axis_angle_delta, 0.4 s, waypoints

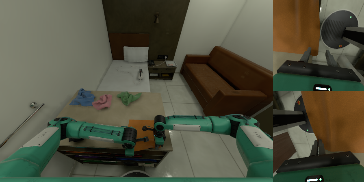R 343 -137 818, -34 1 -94, 94 -4 -34, 3. L 321 37 832, -2 1 -100, -100 5 2, 52. Base. Head 0 42. Camera 138 0 1520, 74 0 -67, 0 -100 0

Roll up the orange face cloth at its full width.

right position: 0.0 0.0 -0.1; gripper: 0.6
left position: -0.3 0.1 -0.9; rotation: -0.06 -1.00 0.00 14.9
head: 0.1 0.0
